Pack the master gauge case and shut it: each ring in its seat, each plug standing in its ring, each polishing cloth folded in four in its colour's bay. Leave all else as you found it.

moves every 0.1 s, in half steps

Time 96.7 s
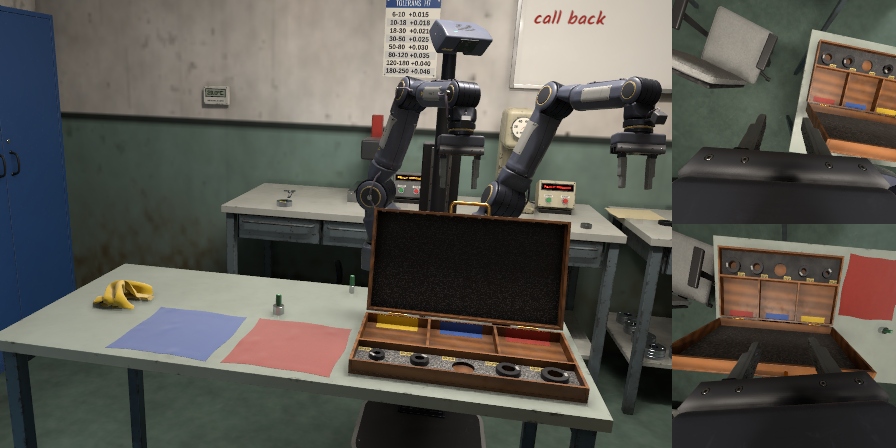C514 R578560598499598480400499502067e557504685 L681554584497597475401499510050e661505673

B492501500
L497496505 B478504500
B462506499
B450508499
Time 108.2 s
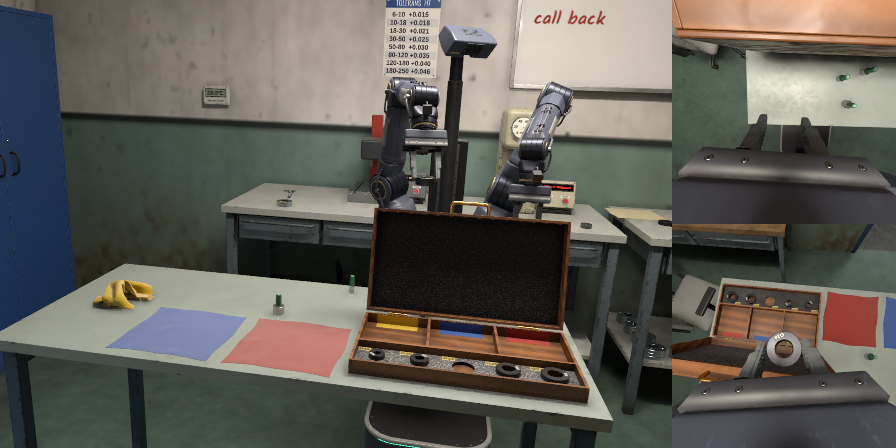C514 R558556605501586449400500498048e552503713 L635598637495598480403501525047e674504710

L422550527500504502500
L424550526500504502500
L424548524500504500503
L421548523500502500495
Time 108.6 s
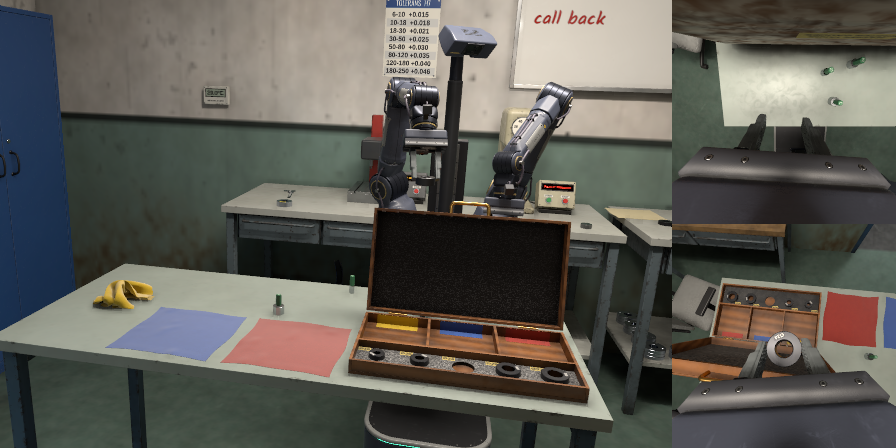C514 R558556605501586449400500498048e552503713 L619609642495598480404501527050e669505699

L419548523500502500500
L419550521
L421548521500502502505
L418548519
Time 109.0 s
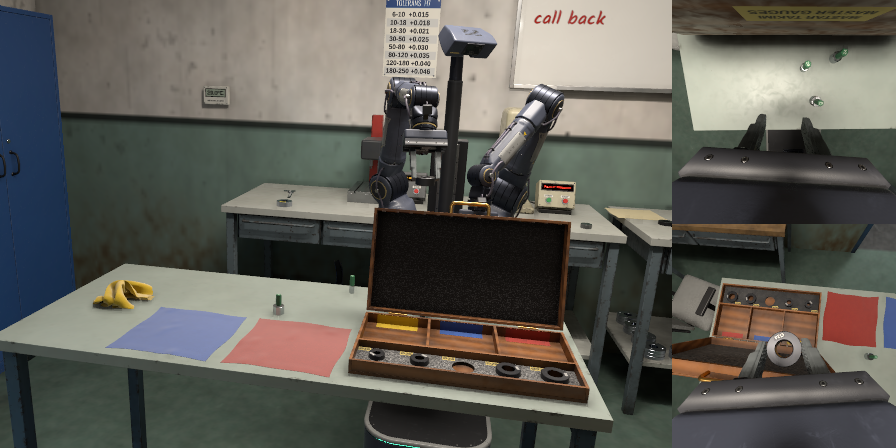C514 R558556605501586449400500498048e552503713 L603619646495598480404500528050e657507685

L420546519498502500500
L418548519498502500500
L424544518
L442532514500502502500
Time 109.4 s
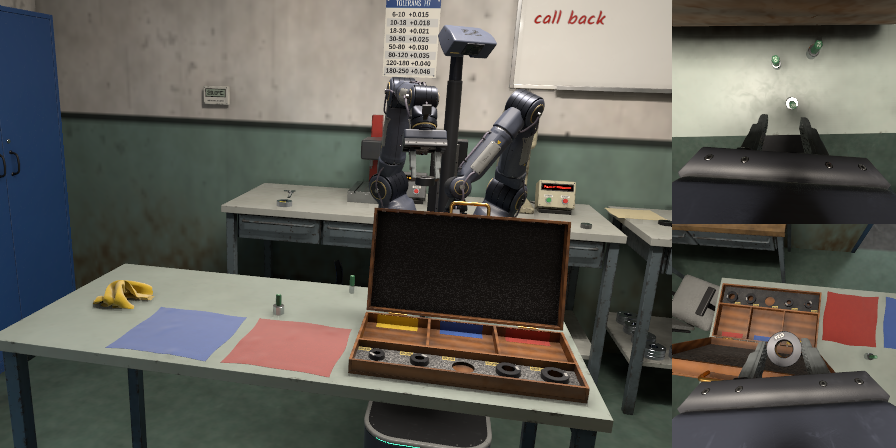C514 R557556605501586449400500498048e552503713 L586629649495598480404500529045e640511676

L463520509
L483510506
L497502503
hold
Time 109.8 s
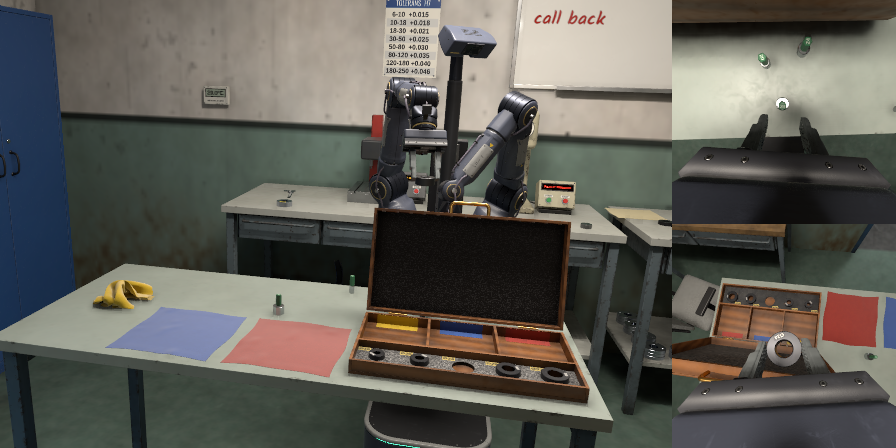C514 R557556605501586449400500498048e552503713 L583631650494598480404500529045e634513674

hold
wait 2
R503498503 L502498501
R505498503 L504500501
L502500501
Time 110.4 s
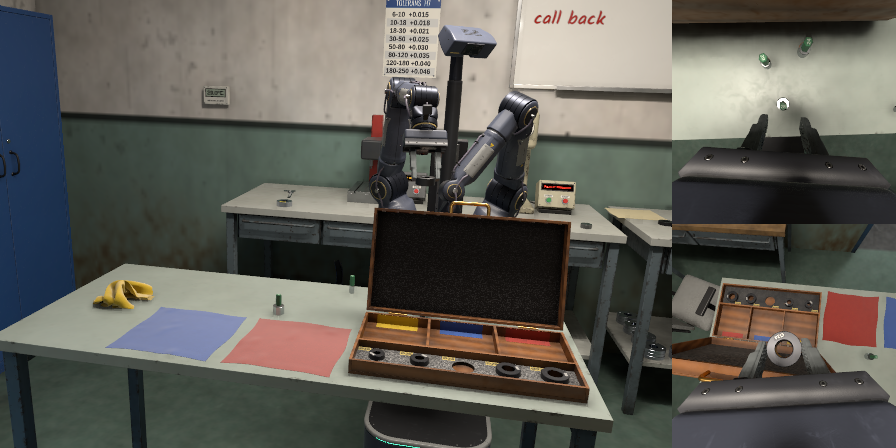C514 R558557605501586449400500498048e552503713 L583631650494598480404500529045e635513674

hold
hold
L500514498500496498503
L501530494500490498495
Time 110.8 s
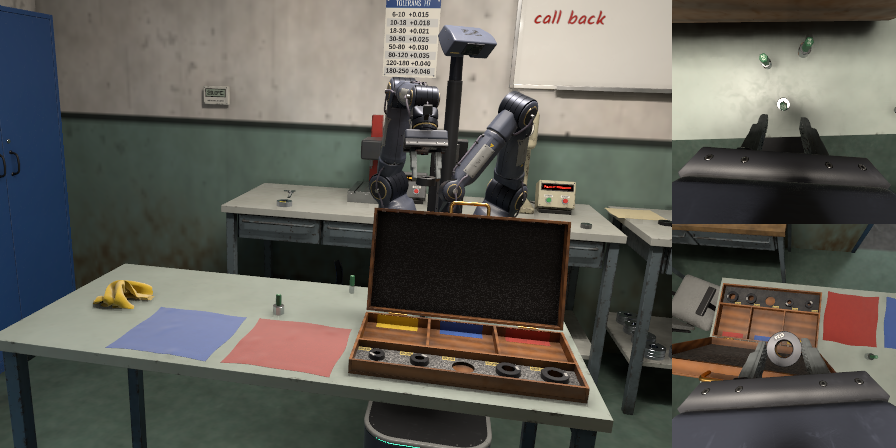C514 R558556605501586449400500498048e552503713 L583632649494598480404500528045e633513674

L497548488498482500500
L495556487498480500500
L495550489500486500500
L500540492500494500500
